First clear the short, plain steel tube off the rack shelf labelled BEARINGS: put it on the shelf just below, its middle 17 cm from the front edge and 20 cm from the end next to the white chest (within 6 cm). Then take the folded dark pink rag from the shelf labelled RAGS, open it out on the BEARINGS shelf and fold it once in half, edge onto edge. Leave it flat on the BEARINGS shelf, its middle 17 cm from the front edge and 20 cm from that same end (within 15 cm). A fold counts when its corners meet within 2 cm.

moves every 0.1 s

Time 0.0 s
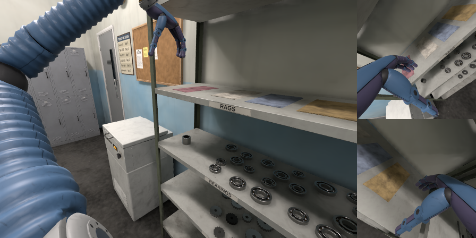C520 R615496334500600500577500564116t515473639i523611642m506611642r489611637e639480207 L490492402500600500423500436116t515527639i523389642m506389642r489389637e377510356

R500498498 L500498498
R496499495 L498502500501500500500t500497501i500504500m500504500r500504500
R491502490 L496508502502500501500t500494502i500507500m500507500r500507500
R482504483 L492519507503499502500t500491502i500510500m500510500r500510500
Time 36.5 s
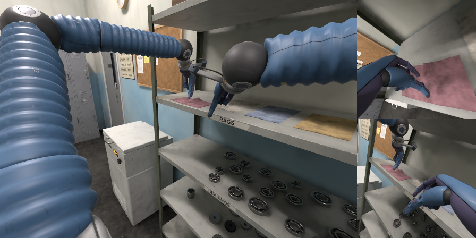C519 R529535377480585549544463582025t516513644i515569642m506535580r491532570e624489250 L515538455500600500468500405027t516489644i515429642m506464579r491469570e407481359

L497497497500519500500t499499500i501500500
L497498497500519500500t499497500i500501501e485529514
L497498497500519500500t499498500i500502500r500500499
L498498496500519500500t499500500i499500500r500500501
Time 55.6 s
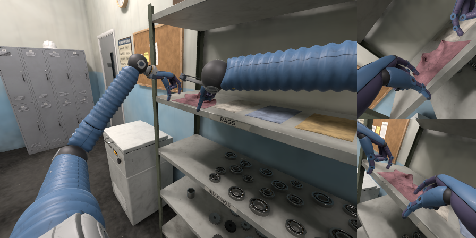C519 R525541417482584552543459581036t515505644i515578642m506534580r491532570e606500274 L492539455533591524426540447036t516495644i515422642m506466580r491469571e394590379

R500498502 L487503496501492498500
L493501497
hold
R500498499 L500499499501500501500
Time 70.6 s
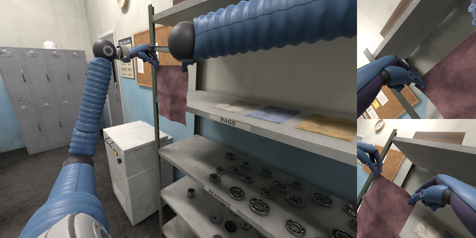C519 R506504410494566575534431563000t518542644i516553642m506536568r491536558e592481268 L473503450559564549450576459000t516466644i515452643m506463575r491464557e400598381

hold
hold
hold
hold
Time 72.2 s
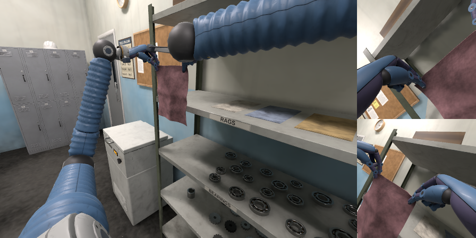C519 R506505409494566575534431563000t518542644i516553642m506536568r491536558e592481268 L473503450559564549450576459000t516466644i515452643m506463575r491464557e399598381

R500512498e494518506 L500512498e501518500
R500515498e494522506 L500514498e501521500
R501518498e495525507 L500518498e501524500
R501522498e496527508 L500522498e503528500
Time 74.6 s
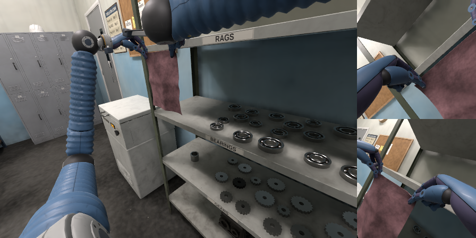C524 R494503401494566575534431564000t518542644i516553642m506536568r491536558e586481265 L461502441558565549450576458000t516466644i515452643m506463575r491464557e389597373

R500520497e499527509 L499519498e503526502
R500519498e499527509 L500519498e503526502
R499517498e498527509 L499517498e502525502
R499515497e498526509 L499514498e501522502
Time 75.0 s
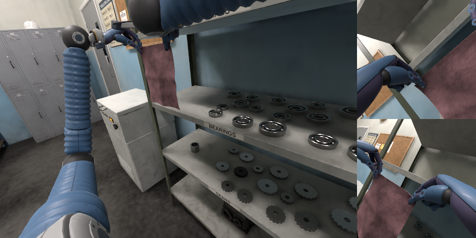C526 R489501397493566574534431564000t518542644i516553642m506536568r491536558e582479264 L456499437558565549451576458000t516466644i515452643m506463575r491464557e385594370

R499511496501500500500e498523508 L499510497e501518502
R499506496e496516507 L499506497e502514501
R499502497e495509506 L498501497
R498498497 L498498497
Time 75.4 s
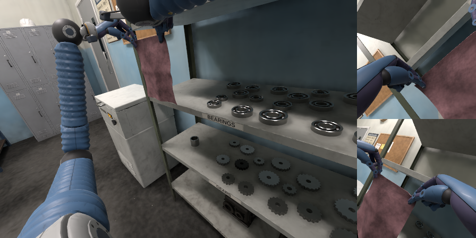C527 R486497395493566575534431564000t518542644i516553642m506536568r491536558e581479263 L453495435558564550451576458000t516466644i515452643m506463575r491464557e382592368

hold
hold
hold
hold
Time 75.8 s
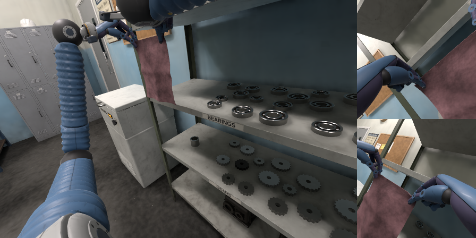C527 R486497395493566575534431564000t518542644i516553642m506536568r491536558e581479263 L453496435558565549451576458000t516466644i515452643m506463575r491464557e382592369

hold
hold
hold
hold
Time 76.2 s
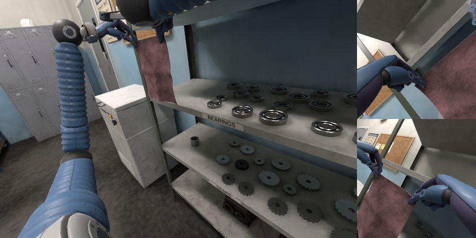C527 R486497395493566575534431564000t518542644i516553642m506536568r491536558e581479263 L453496435558565549451576458000t516466644i515452643m506463575r491464557e382592369

hold
R502501499502501499500 L501501499502500498500
R503503500504501498500 L502503500504500496500
R504507501506502496500e498513512 L503507502507500492500
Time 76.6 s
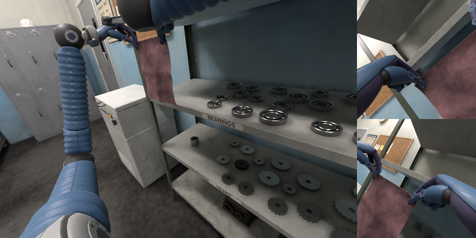C527 R487498395495563578533428561000t518542644i516553642m506536568r491536558e581479263 L453497436561560552454580461000t516466644i515452643m506463575r491464557e384596369

R505511503508504495500e498517515 L505510502509500489500
R506514504510504495500e499523519 L506514504510500488500
R507512505511504495500e501526520 L507513505511500488500
R511510507510504495500e501522516 L510512507510500488500
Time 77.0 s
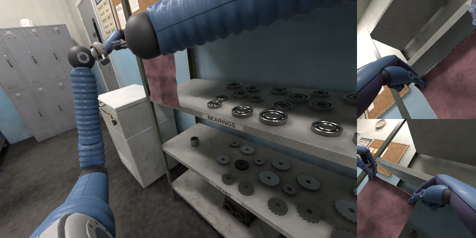C527 R490504398505551586530417548000t518542644i516553642m506536568r491536558e582487268 L457502438570540560469592474000t516466644i515452643m506463575r491464557e393614366

R516508511508503495500e498513510 L515509511508500490500
R522505517505502497500e497503503 L522505517505500494500
R528501521503501499500e495495499 L528501522
R532498524e499499500 L531498525501500499500
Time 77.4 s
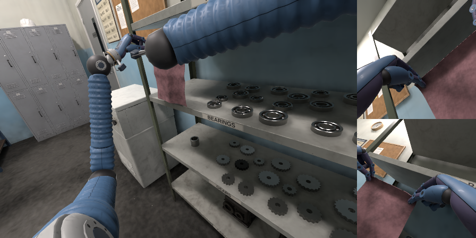C527 R499506406509545589528413542000t518542644i516553642m506536568r491536558e583488269 L465504446572531562476595479000t516466644i515452643m506463575r491464557e399620366

R534498526 L532498526
R534499527 L533499527
R534499526e510524511 L533499527
R534498526e510526512 L533497526
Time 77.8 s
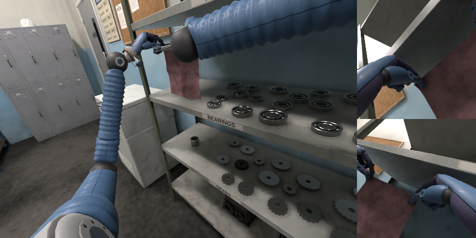C527 R514506419509545589528414541000t518542644i516553642m506536568r491536558e587492270 L481504459573531561476595480000t516466644i515452643m506463575r491464557e401614371

R534498526e506522511 L533498526
R534497526e501515509 L532497526
R533498525e498513509 L532497526
R533497525e494509509 L532497526
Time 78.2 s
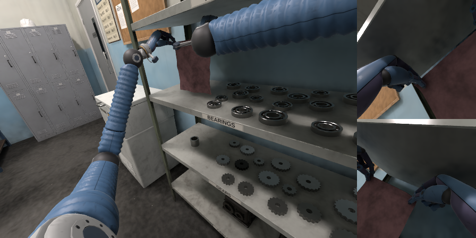C527 R529506431509545589528413541000t518542644i516553642m506536568r491536558e589497272 L495504472573531561476595480000t516466644i515452643m506463575r491464557e403605376

R533498525e492508509 L532498525
R530497523e490508510 L529498523
R527498520e490509510 L526498520
R523498516e490509510 L522497516
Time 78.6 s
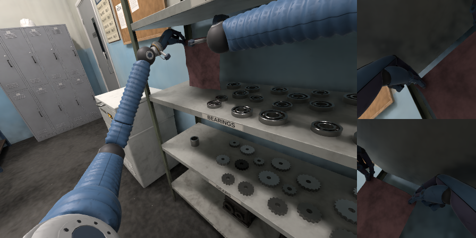C527 R541506442508545589528413542000t518542644i516553642m506536568r491536558e587499273 L507504482573531561476595480000t516466644i515452643m506463575r491464557e410599381

R519497512e491509510 L518496513
R512497508e492509508 L512497508
R507497504e492508508 L507497504
R503498501 L503497501
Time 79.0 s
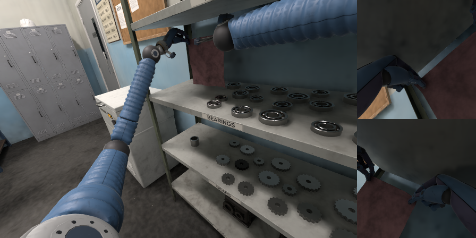C527 R546506446508545589528413541000t518542644i516553642m506536568r491536558e586499275 L512504486573531561477595480000t516466644i515452643m506463575r491464557e415597383

hold
hold
R500498497
hold
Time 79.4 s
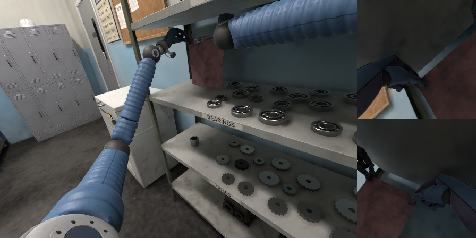C527 R546505446508545589528413541000t518542644i516553642m506536568r491536558e586500275 L512504486573531562477595480000t516466644i515452643m506463575r491464557e416597384

hold
L500498498
hold
hold
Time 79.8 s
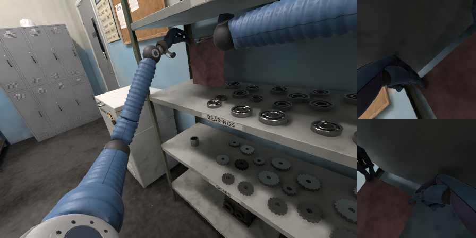C527 R546505446508545589528413541000t518542644i516553642m506536568r491536558e586500275 L512504486573531562477595480000t516466644i515452643m506463575r491464557e415597384

hold
hold
hold
hold
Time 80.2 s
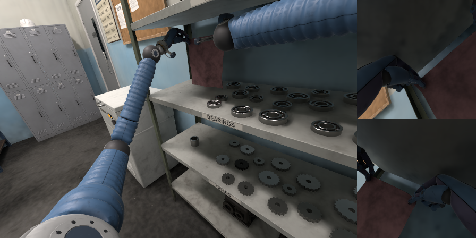C527 R546505446508545589528413541000t518542644i516553642m506536568r491536558e586500275 L512504486573531562477595480000t516466644i515452643m506463575r491464557e415597384

hold
hold
hold
hold
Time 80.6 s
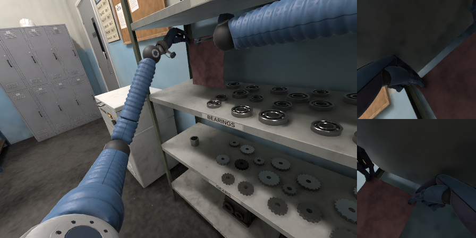C527 R546505446508545589528413541000t518542644i516553642m506536568r491536558e586500275 L512504486573531562477595480000t516466644i515452643m506463575r491464557e415597384

hold
hold
hold
hold
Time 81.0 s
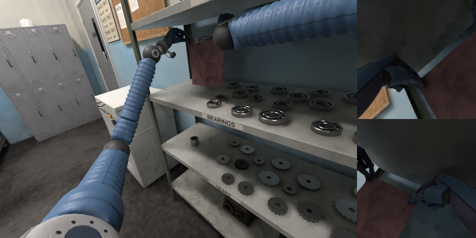C527 R546505446508545589528413541000t518542644i516553642m506536568r491536558e586500275 L512504486573531562477595480000t516466644i515452643m506463575r491464557e415597384

hold
hold
hold
hold
